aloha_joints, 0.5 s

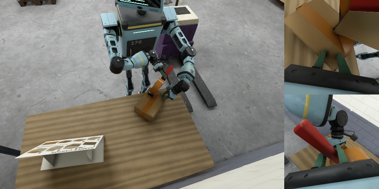R joints 96 8 -103 117 7 -86 59, 451 97 255, 85 36 -38, 52 -64 57, 31. L joints 85 18 -81 56 108 -73 -80, 554 57 120, -19 -54 -82, -94 34 0, 35. Torso joints 485. Base. Camera 1065 -351 1115, -49 21 -84, 30 95 5
[1.492, 0.323, -1.409, 0.981, 1.876, -1.282, -1.399, 0.32, 1.670, 0.143, -1.796, 2.050, 0.123, -1.496, 1.032, 0.28, 0.485, 0.000, 0.000, 0.000]

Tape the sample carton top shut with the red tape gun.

[1.487, 0.316, -1.415, 0.973, 1.868, -1.276, -1.398, 0.33, 1.696, 0.113, -1.839, 2.034, 0.108, -1.547, 0.986, 0.00, 0.484, 0.000, 0.000, 0.000]
